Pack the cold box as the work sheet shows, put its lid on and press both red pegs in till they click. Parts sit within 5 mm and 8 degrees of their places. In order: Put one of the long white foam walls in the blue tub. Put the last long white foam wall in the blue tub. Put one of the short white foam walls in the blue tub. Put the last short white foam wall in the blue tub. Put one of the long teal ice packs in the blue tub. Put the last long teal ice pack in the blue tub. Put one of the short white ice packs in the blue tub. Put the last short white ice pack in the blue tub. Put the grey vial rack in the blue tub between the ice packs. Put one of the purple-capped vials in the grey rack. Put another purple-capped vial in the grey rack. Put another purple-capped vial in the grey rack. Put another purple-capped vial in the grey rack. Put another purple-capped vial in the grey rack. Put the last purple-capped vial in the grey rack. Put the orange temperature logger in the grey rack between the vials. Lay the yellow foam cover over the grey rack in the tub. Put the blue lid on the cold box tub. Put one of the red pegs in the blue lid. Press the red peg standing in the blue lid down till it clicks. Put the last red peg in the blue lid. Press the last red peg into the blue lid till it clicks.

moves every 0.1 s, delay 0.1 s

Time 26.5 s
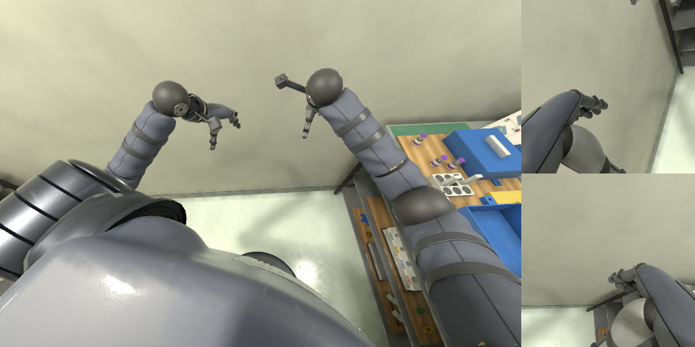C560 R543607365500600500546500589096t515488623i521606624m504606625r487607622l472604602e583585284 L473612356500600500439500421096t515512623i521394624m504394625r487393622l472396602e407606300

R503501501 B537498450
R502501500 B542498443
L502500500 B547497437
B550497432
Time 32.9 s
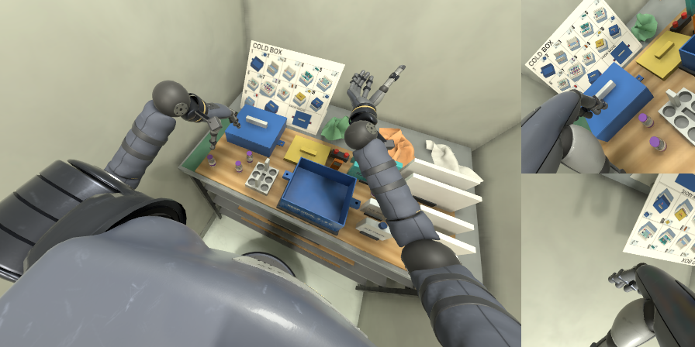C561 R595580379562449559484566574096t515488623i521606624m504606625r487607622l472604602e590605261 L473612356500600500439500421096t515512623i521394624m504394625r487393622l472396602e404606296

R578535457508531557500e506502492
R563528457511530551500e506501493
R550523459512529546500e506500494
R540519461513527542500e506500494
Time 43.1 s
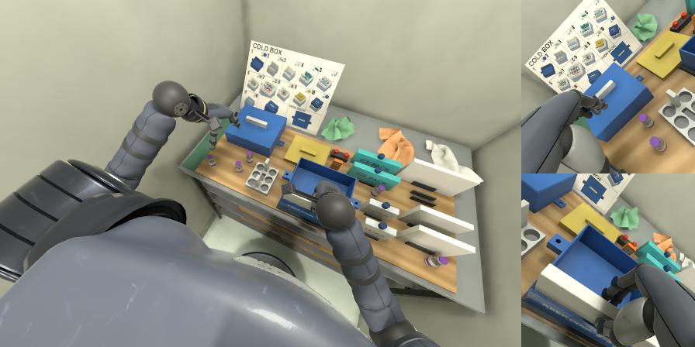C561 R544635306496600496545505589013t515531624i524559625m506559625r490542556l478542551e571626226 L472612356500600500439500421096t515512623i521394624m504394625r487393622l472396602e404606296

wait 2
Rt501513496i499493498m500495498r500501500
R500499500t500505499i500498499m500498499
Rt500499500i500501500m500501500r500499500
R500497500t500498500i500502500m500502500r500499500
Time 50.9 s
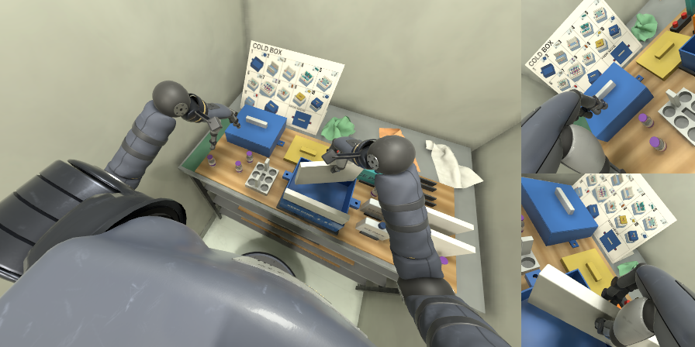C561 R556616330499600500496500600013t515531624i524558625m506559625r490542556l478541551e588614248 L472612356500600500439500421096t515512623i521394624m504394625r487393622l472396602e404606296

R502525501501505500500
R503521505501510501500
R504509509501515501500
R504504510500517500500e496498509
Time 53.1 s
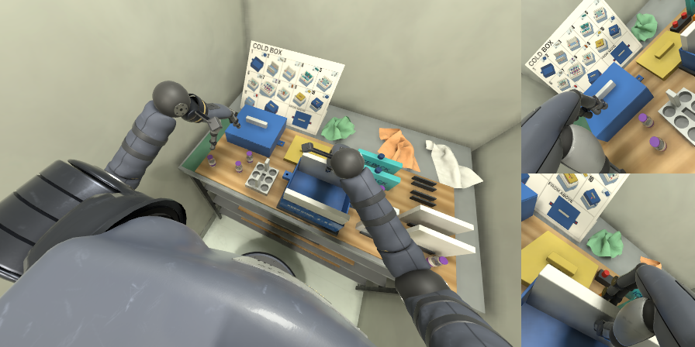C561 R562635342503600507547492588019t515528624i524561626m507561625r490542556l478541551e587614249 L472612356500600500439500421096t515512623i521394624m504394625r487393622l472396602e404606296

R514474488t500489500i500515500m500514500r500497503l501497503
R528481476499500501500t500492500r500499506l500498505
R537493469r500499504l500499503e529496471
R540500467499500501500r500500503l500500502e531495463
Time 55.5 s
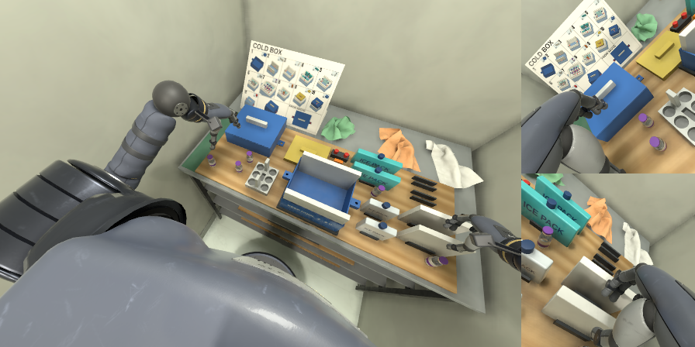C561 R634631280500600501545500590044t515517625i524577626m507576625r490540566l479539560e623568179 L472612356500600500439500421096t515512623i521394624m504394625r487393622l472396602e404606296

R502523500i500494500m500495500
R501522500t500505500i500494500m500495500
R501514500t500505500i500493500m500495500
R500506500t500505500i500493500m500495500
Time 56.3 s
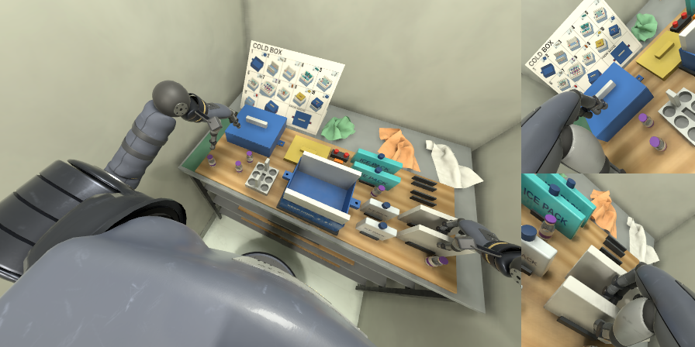C561 R635640280500600501545500590020t515528625i524561626m507565625r490540566l479539560e621575179 L472612356500600500439500421096t515512623i521394624m504394625r487393622l472396602e404606296

Rt500500499i500498499m500495500
Rm500495500
Rm500495500
R500498500t500502500i500498500m500499500
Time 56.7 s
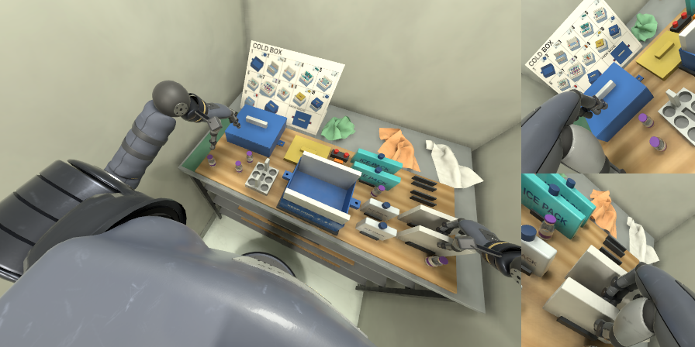C561 R635640280500600501545500589016t515528624i524559625m507559626r490540566l479539560e621575179 L472612356500600500439500421096t515512623i521394624m504394625r487393622l472396602e404606296

R500486499500499500500t501510498i499495499m499498498r500500499l500500499
R499471500500497500500t501517496i499492498m499495497r500500497l501500497
R493459503500492500500t501519494i498491496m499493496
R484453507499487500500r500500497l501501497e513455505
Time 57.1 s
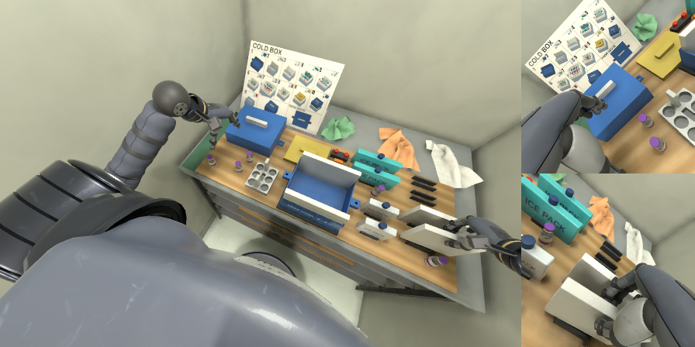C561 R635632280500600501541499591014t515530624i524558626m506559625r490540564l479539558e623569179 L472612356500600500439500421096t515512623i521394624m504394625r487393622l472396602e404606296

R473457514499485501500i498490497m500492497r500500497l501500497e509476508
R465466518500485501500t502517495r500500497l500500498e503510511
R459477522500486500500r500500497l500500498
R454487525500486500500
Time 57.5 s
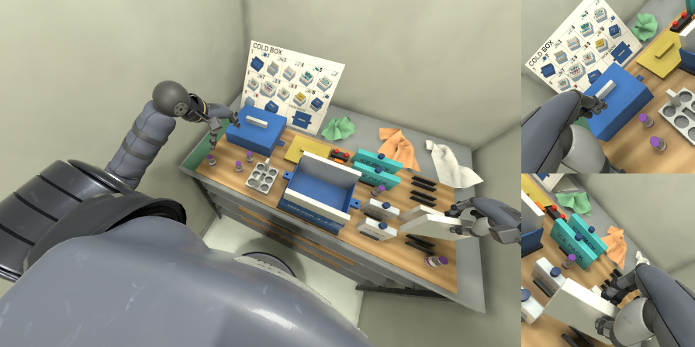C561 R622615286500600500521500598013t514530624i524558626m507559625r490540561l479539555e627560182 L473612356500600500439500421096t515512623i521394624m504394625r487393622l472396602e404606296

R451491527500487500500i498490496r500501497l500501498
R450493527500488501500
R450493527500488501500
R451493527500488500500m499492496r500501498l500501499
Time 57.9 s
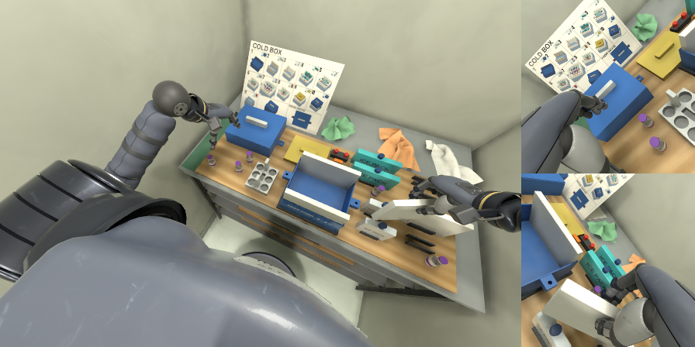C561 R600611298499600500501500600013t514530624i524557626m507558625r490541558l479540553e625581197 L472612356500600500439500421096t515512623i521394624m504394625r487393622l472396602e404606296

R451494527501488500500
R451495526501488500500
R451494525500488501500t503518495r499502499l500501499
R452494525500488501500
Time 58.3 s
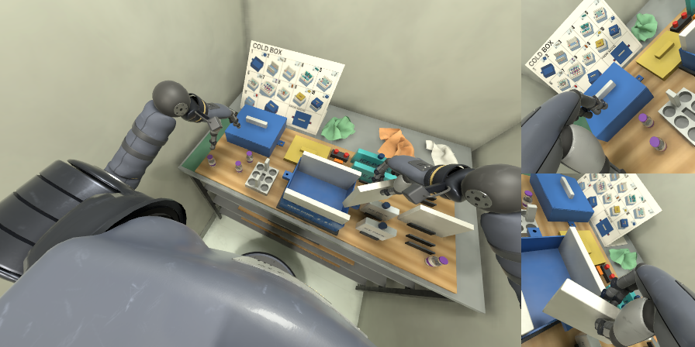C561 R579608310500600500482500598013t514530624i524557626m506558625r490542556l478541552e621593220 L472612356500600500439500421096t515512623i521394624m504394625r487393622l472396602e404606296

R452494525500488500500
R451495525501488500500
R451496526501488500500
R453497525500489500500
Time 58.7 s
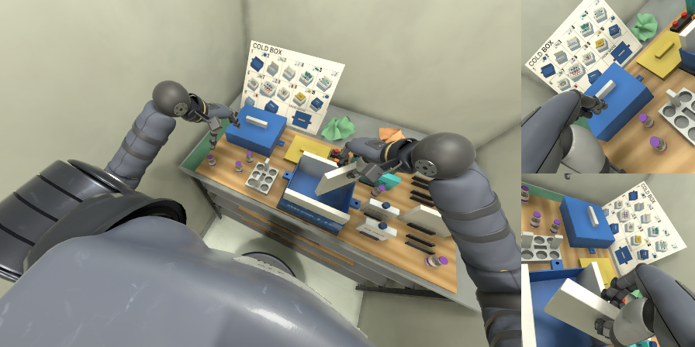C561 R557606321500600500464500593013t515530624i524557626m506558625r490543556l478542551e613597242 L472612356500600500439500421096t515512623i521394624m504394625r487393622l472396602e404606296

R460497521500491501500
R470498515501493501500
R485499508501496500500
R496499502
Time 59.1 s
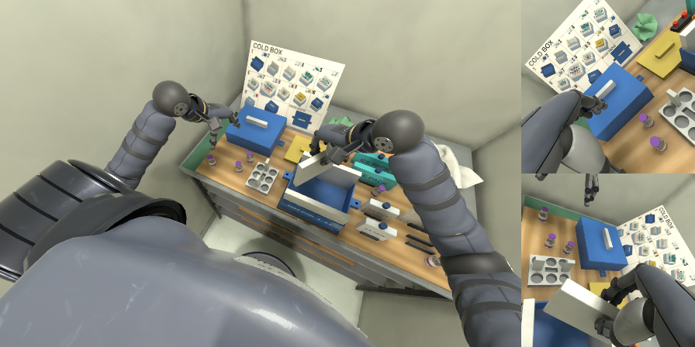C561 R542605329500600500453500588013t515530624i524557626m506558625r490543556l478542551e603597258 L473612356500600500439500421096t515512623i521394624m504394625r487393622l472396602e404606296

hold
hold
R499512500499500502500
R497522500499499503500
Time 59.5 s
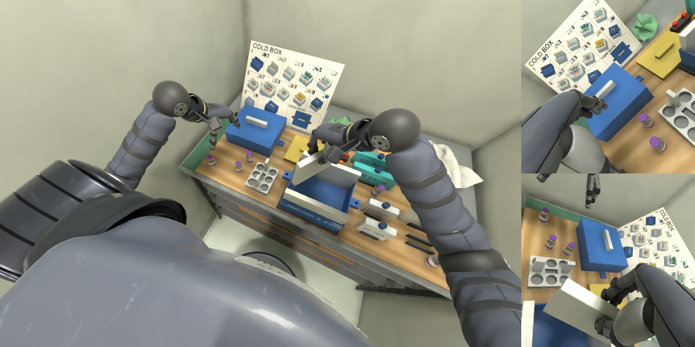C561 R541605330500600500452500588013t515530624i524557626m506558625r490543556l478542551e602596259 L472612356500600500439500421096t515512623i521394624m504394625r487393622l472396602e404606296

R495517501500494502500
R494507502500487501500
R493503503500483500500
R493503503500483500500
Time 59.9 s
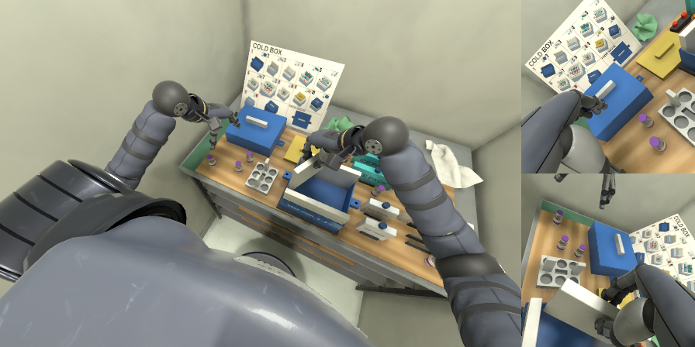C561 R539612331497600499438500579013t515530624i524557626m506558625r490543556l478542551e601598258 L472612356500600500439500421096t515512623i521394624m504394625r487393622l472396602e404606296

R493503503500483500500
R493503503500483500500
R493503503500483501500
R493504503500484501500
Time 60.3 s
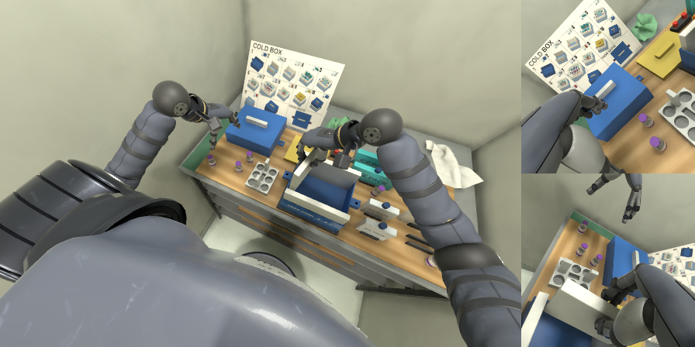C561 R536613332498600498422500563013t515530624i524557626m506558625r490543556l478542551e601597261 L472612356500600500439500421096t515512623i521394624m504394625r487393622l472396602e404606296

R495512502501487501500
R496520502501491502500
R496525501501496503500
R496527501502499503500
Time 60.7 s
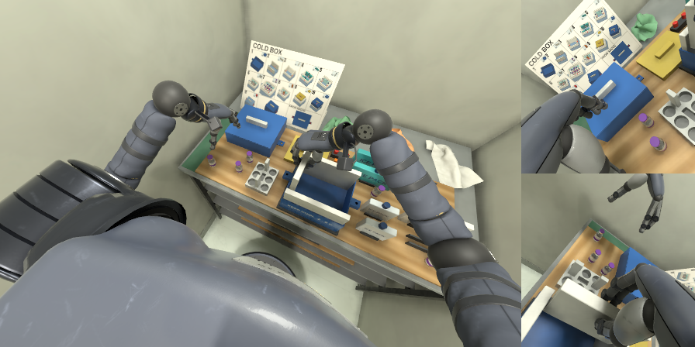C561 R533621333495600499412496548013t515530624i524557626m506558625r490543556l478542551e598598261 L472612356500600500439500421096t515512623i521394624m504394625r487393622l472396602e404606296

R498528501502500503500
R499528501502500503500
R499524501
R499518501
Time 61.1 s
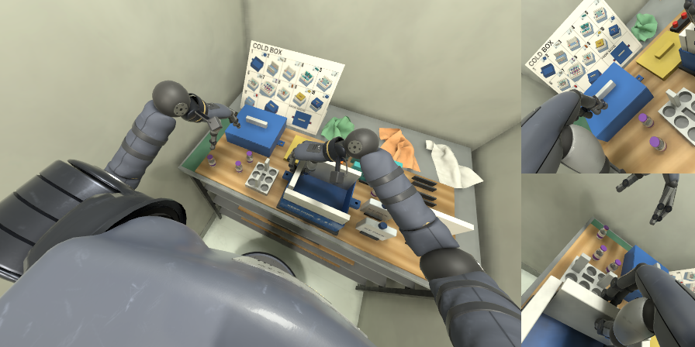C561 R532632334491600501412492548013t515530624i524557626m506558625r490543556l478542551e597603257 L472612356500600500439500421096t515512623i521394624m504394625r487393622l472396602e404606296

R499510501
hold
Ri498489496m500493497
hold
Rt502513496i498492497m500495498
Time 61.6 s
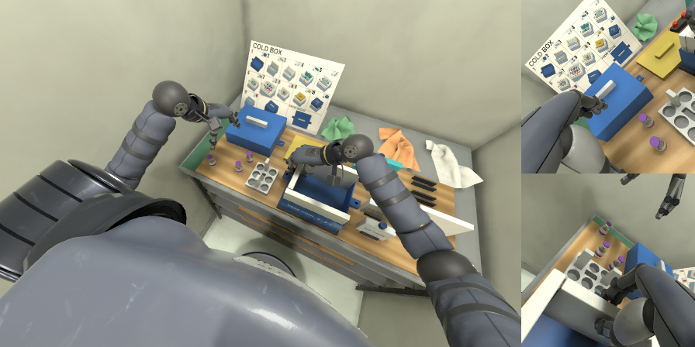C561 R532636334492600501412492548013t515530624i525557626m507558625r490543556l478542551e595604256 L472612356500600500439500421096t515512623i521394624m504394625r487393622l472396602e404606296

Rt501505499i499497499m500498499
R499499500t500499500i500501500m499501500
R500499500t500498500i500502500m499502500
R500496500t500497500i500503500m500503500
R500484499t500496500i500504500m500504500
R501470498500501500500t500490500i500514500m500513500r500498504l501498502
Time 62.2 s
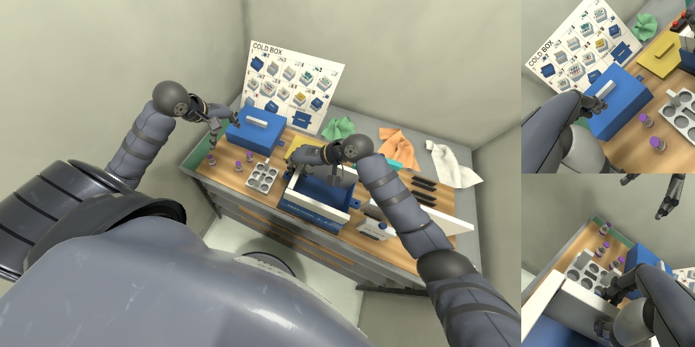C561 R532635334491600501412492548018t515527624i524560626m506561625r490543556l478542551e596604256 L472612356500600500439500421096t515512623i521394624m504394625r487393622l472396602e404606296

R508466496499508499500t500490500i500515500m500514500r500499504l501497504
R517470493499515499500t500493500r500498507l500499504
R528480490500518499500t500498500r500500504l500499503
R537490487500519499500r500500504
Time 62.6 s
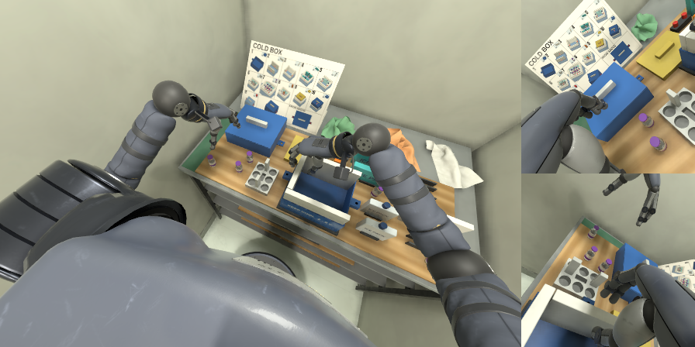C561 R536622332493600502419493558043t515517624i524575626m506575626r490541560l478540554e600601256 L473612356500600500439500421096t515512623i521394624m504394625r487393622l472396602e404606296

R545497484499519499500r500500502l500500502
R550502483499519499500r500500502l501500502
R551506483499519499500r500500502
R550507483499519499500l501500502
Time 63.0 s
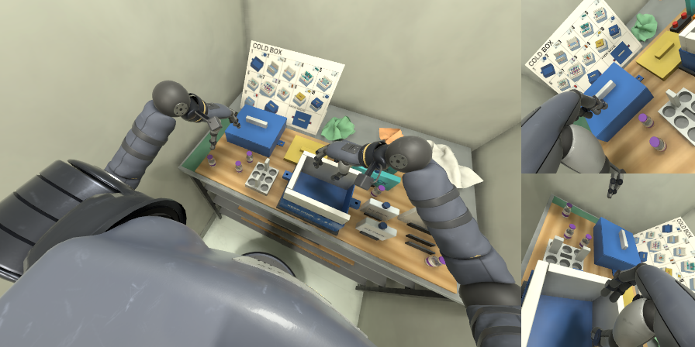C561 R554620326495600503439494579044t515517624i524576626m506576626r490541564l478539557e610600242 L472612356500600500439500421096t515512623i521394624m504394625r487393622l472396602e404606296

R550507482499519499500r500499501
R550507480499518499500l500500502
R551506480499518499500
R553506481499519499500
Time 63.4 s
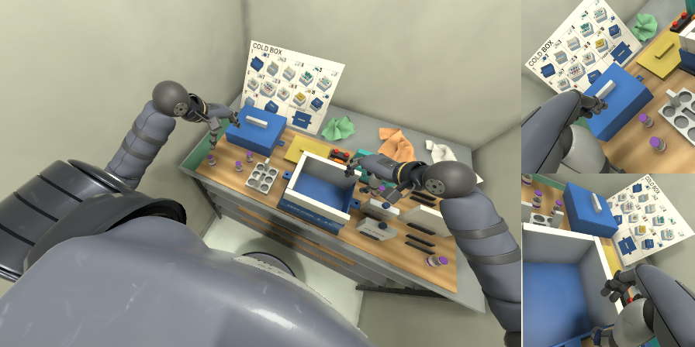C561 R580623316497600503467496594044t515517624i524576626m506576626r490540566l479539559e619596219 L472612356500600500439500421096t515512623i521394624m504394625r487393622l472396602e404606296

R553507482499519499500
R552508483499519499500
R551508484499519499500
R551507484499519499500
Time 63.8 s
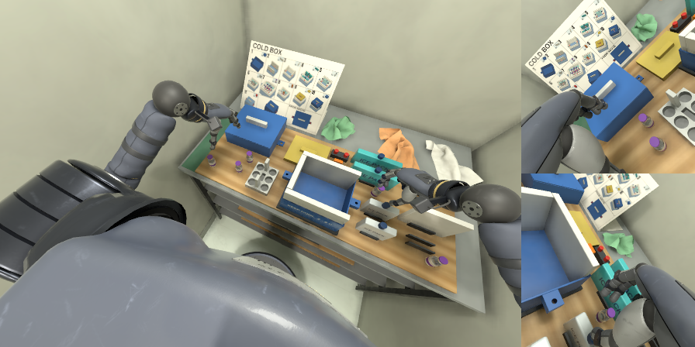C561 R603626308498600502496497600044t515517625i524576626m506576626r490540566l479539560e622590204 L472612356500600500439500421096t515512623i521394624m504394625r487393622l472396602e404606296

R551506483499519500500
R552506482499519500500e501489481
R552507483499519499500
R550507484499518499500
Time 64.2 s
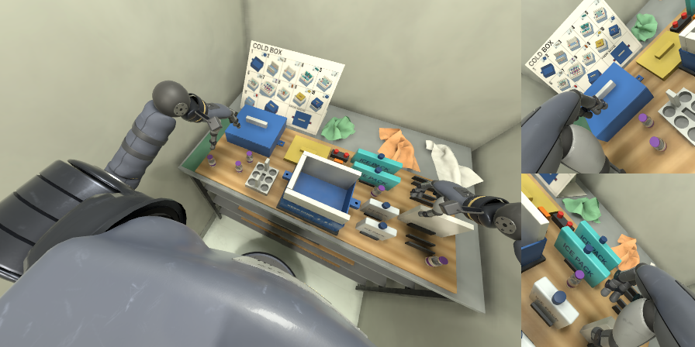C561 R626629301499600502525499597044t515517624i524576626m506576626r490540566l479539560e623585196 L472612356500600500439500421096t515512623i521394624m504394625r487393622l472396602e404606296

R541505486499515500500
R531504489499511500500
R516502494499506499500
R505500498
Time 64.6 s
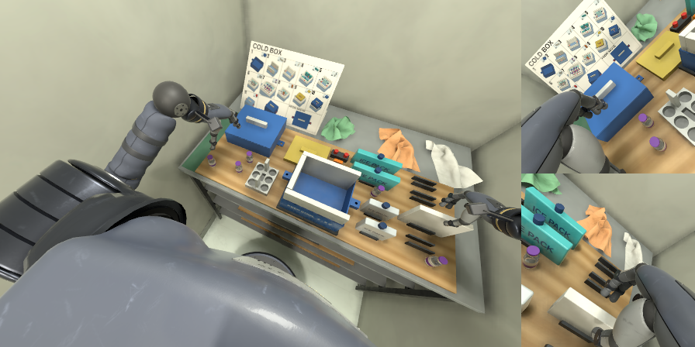C561 R641631295499600501543500590044t515517625i524576626m506576626r490540566l479539560e623583193 L472612356500600500439500421096t515512623i521394624m504394625r487393622l472396602e404606296

hold
hold
R500513501t500506500i499493500m500495500
R500524502
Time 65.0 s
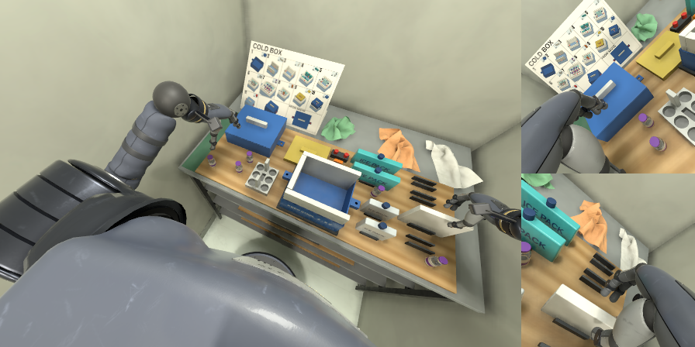C561 R643632295500600500544500590044t515518625i524576626m506576626r490540566l479539560e623583193 L472612356500600500439500421096t515512623i521394624m504394625r487393622l472396602e404606296

R500523501500501500500i500493500m500495500
R501515500t500505500i500493500m500494500
R500508500t500504500i500493500m500495500
R500502501t500505500i500493500m500494500
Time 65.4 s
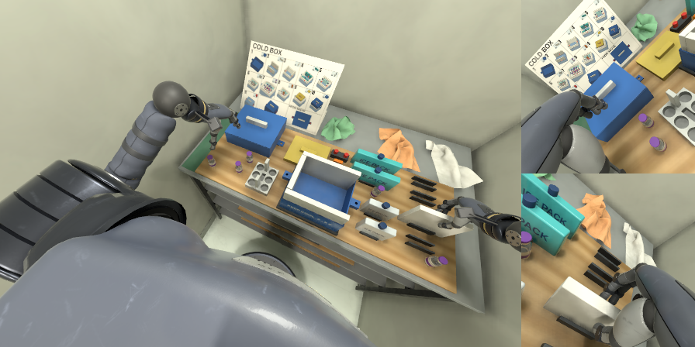C561 R643641295500600500545500589028t515524625i524566626m506568626r490540566l479539560e621587194 L472612356500600500439500421096t515512623i521394624m504394625r487393622l472396602e404606296

Rt500505500i500493500m500494500
R501499500t500505500i500493500m500494500
Rt500505500i500493500m500494500
Rt500500499i500498499m500494500
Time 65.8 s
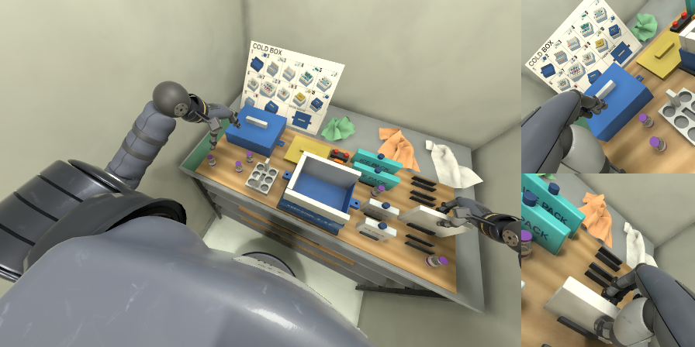C561 R643641296500600500545500589017t515529625i524559626m506562626r490540566l479539560e621587194 L472612356500600500439500421096t515512623i521394624m504394625r487393622l472396602e404606296

Rt500500499m500494499
Rt501508498i499493498m500498499
R500497500t501516497i499491498m500498498r500500498l500500498
R500485500t502522494i498489497m500495497r500500497l501500497
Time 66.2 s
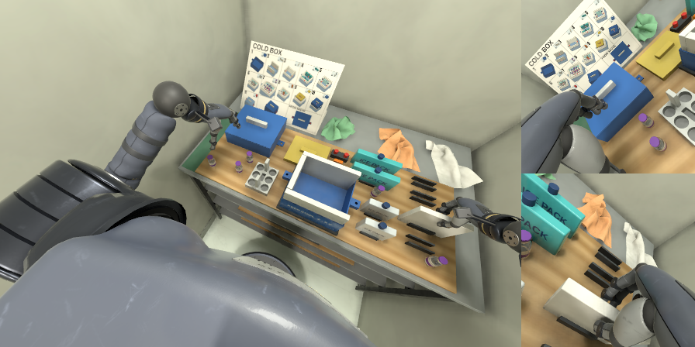C561 R643641296500600500545500589015t515527625i524557626m506557626r490540566l479539560e621587194 L472612356500600500439500421096t515512623i521394624m504394625r487393622l472396602e404606296

R498470501500499500500t502522494i497488496m500493496r500500497
R492458502500497500500m499492496r500500497l501501497
R484452504500494500500t502520494r500500497
R472456508500490500500t503520494r500500497l500500498
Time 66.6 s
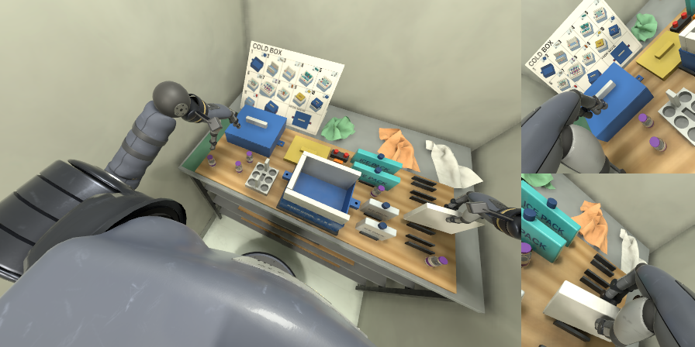C561 R641626296500600500542500591013t514530625i525557627m506559625r490540562l479540556e625580194 L472612356500600500439500421096t515512623i521394624m504394625r487393622l472396602e404606296

R461466511500486501500r500500497l500500498
R453478513500484501500
R450486514500482500500r500501497l500501498
R448491515500481500500
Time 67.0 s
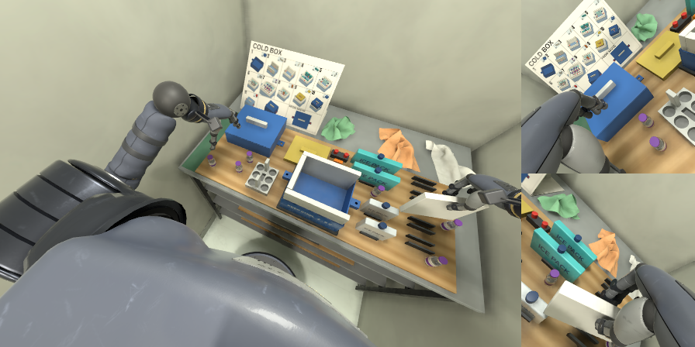C561 R623613301500600500522500598013t514530625i525557627m506559625r490540559l479540554e626581200 L472612356500600500439500421096t515512623i521394624m504394625r487393622l472396602e404606296

R448492515500481501500
R447493515500481501500t504520494r500501499l500501498
R445492515500482500500
R445492515500482500500
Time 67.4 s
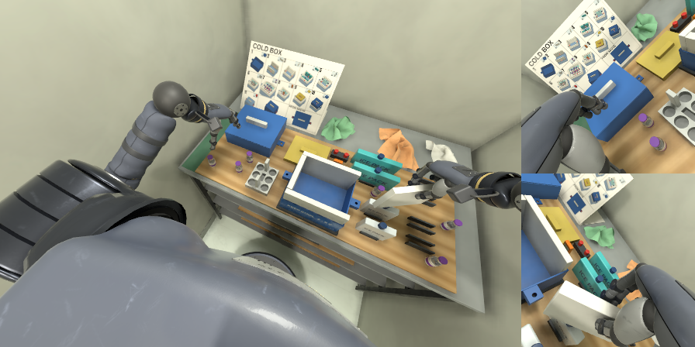C561 R600610308500600500493500600013t514530625i525557627m506559625r490541557l478541552e624588214 L472612356500600500439500421096t515512623i521394624m504394625r487393622l472396602e404606296

R445492515500481501500i497487495r499501499
R445493515500481501500
R447494515500482500500
R456495512500485500500
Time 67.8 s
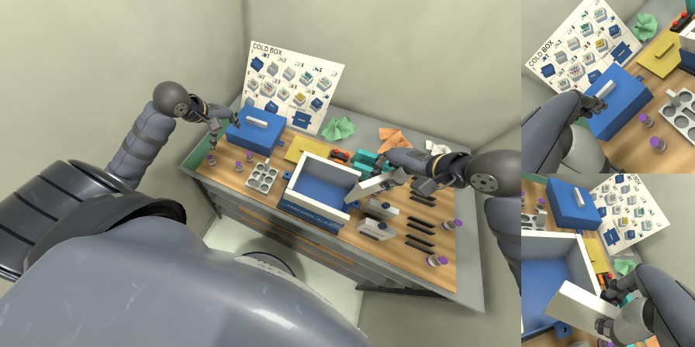C561 R575606314500600500465500594013t514530625i525557627m506559625r490542556l478542551e619593232 L472612356500600500439500421096t515512623i521394624m504394625r487393622l472396602e404606296

R468495509500489501500
R483497504500494501500
hold
R500500499
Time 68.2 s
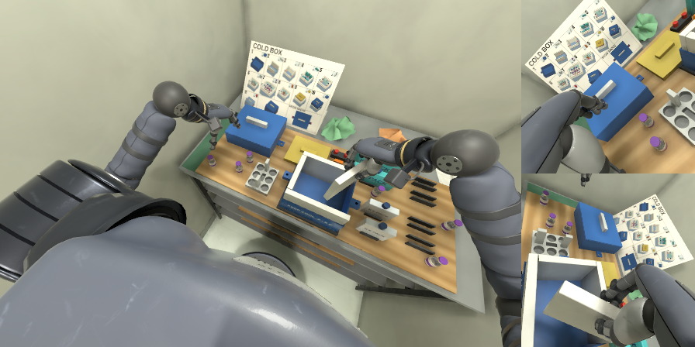C561 R564605318500600500453500588013t514530625i525557627m506559625r490542556l478542551e617594239 L473612356500600500439500421096t515512623i521394624m504394625r487393622l472396602e404606296

hold
R500502500
R500512500499504502500
R502521500498506503500
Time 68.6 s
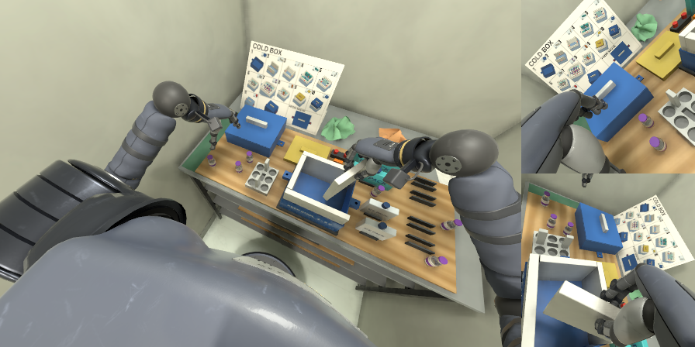C561 R564605318500600500453500588013t514530625i525557627m506559625r490542556l478542551e616594239 L472612356500600500439500421096t515512623i521394624m504394625r487393622l472396602e404606296

R505518499499498502500
R507510498500489501500
R507505497500484501500
R506503497500483500500
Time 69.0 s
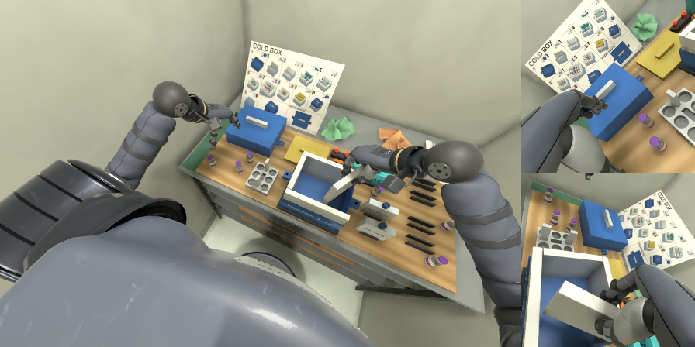C561 R565612317497600498450500586013t514530625i525557627m506559625r490542556l478542551e616596235 L472612356500600500439500421096t515512623i521394624m504394625r487393622l472396602e404606296

R506503497500483500500
R507503496500482500500t505520493r500501500
R507503496500482500500
R507504496500484500500
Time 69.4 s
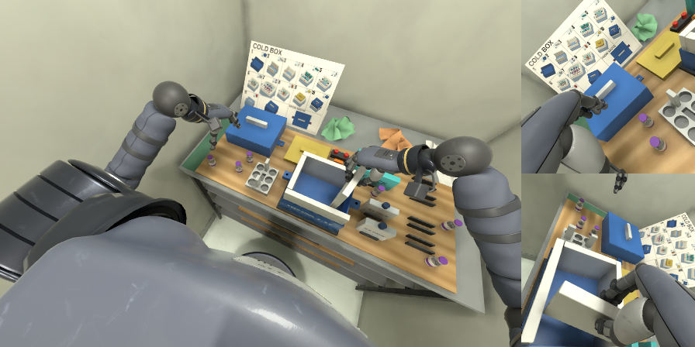C561 R568614316497600497429500570013t514530625i525557627m506559625r490542556l478542551e618593234 L472612356500600500439500421096t515512623i521394624m504394625r487393622l472396602e404606296

R506511497499487499500
R506518497499490498500
R504524498498495497500
R503528498498499497500
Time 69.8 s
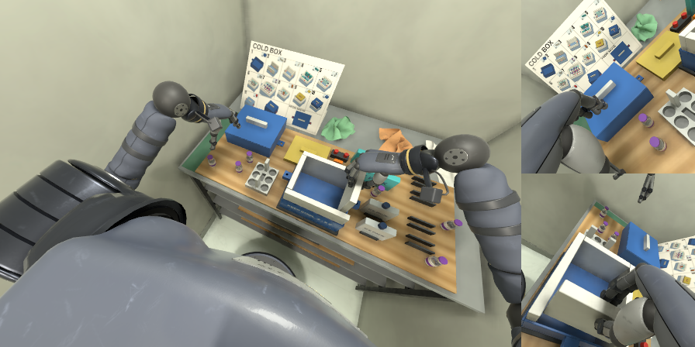C561 R571618314499600496416501554013t515530625i525557627m506558625r490543556l478542551e618593235 L472612356500600500439500421096t515512623i521394624m504394625r487393622l472396602e404606296

R502530498498500497500
R502529499499500497500
R502524499
R502517498
